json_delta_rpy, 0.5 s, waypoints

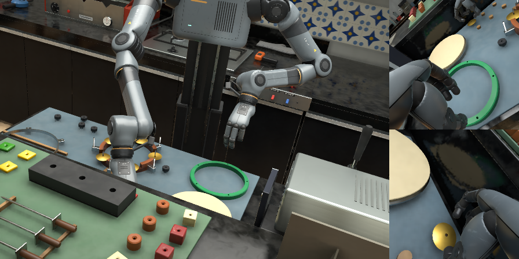R 725 -130 39, -1 0 -100, 94 35 -1, 31, tips 17 13 109, 27 79 111, 6 44 75, -13 40 66. L 396 146 123, 0 1 -100, -97 25 0, 34, tips 17 -22 123, 26 -72 124, 6 -72 125, -13 -40 67. Base. Camera 1632 66 815, -88 -4 -48, -12 98 14

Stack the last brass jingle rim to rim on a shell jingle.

{"right": {"position": {"x": -1.1, "y": 0.4, "z": -20.7}, "grip": 0.26, "thumb": {"thumb_x": 0.0, "thumb_y": 5.5, "thumb_z": -2.0}, "index": {"index_x": -0.5, "index_y": -5.5, "index_z": -2.0}, "middle": {"middle_x": 0.0, "middle_y": 0.1, "middle_z": -0.7}, "ring": {"ring_x": -0.2, "ring_y": 0.7, "ring_z": -0.2}}, "left": {"position": {"x": -0.4, "y": -0.3, "z": 0.2}, "grip": 0.36, "thumb": {"thumb_x": 0.1, "thumb_y": 0.1, "thumb_z": 0.0}, "index": {"index_x": -0.1, "index_y": -0.1, "index_z": 0.0}, "middle": {"middle_x": 0.0, "middle_y": 0.2, "middle_z": -0.5}, "ring": {"ring_x": 0.0, "ring_y": 0.0, "ring_z": 0.1}}, "base": {"forward": 0.0, "left": -0.1, "turn_left": 0.0}}
